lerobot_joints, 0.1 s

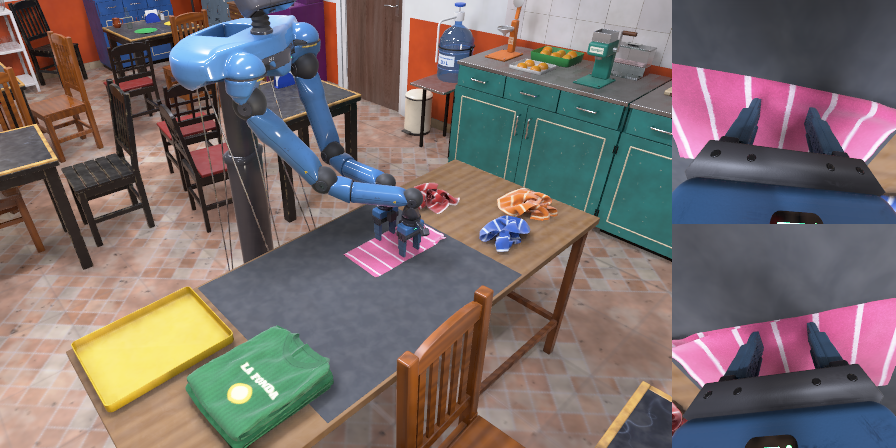R joints -12 35 52 0 -87 -138, 620 -98 829, 0 1 -100, -50 -86 0, 62. L joints -30 21 74 0 -95 0, 504 -31 831, 2 -1 -100, 50 87 0, 62. Torso joints 720. Base. Camera 971 -1606 1981, -33 76 -56, 93 37 -3
{"right_j1.pos": -12.1, "right_j2.pos": 34.9, "right_j3.pos": 51.8, "right_j4.pos": 0.4, "right_j5.pos": -86.8, "right_j6.pos": -137.8, "right_grip.pos": 66, "left_j1.pos": -30.2, "left_j2.pos": 21.4, "left_j3.pos": 74.3, "left_j4.pos": -0.1, "left_j5.pos": -94.6, "left_j6.pos": 0.1, "left_grip.pos": 66, "t1.pos": 719.6, "forward.pos": 0.0, "left.pos": 0.0, "turn_left.pos": 0.0}

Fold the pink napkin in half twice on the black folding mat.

{"right_j1.pos": -12.1, "right_j2.pos": 35.2, "right_j3.pos": 49.1, "right_j4.pos": 0.4, "right_j5.pos": -84.5, "right_j6.pos": -137.8, "right_grip.pos": 66, "left_j1.pos": -30.1, "left_j2.pos": 21.4, "left_j3.pos": 72.2, "left_j4.pos": -0.1, "left_j5.pos": -92.5, "left_j6.pos": 0.0, "left_grip.pos": 66, "t1.pos": 719.6, "forward.pos": 0.0, "left.pos": 0.0, "turn_left.pos": 0.0}
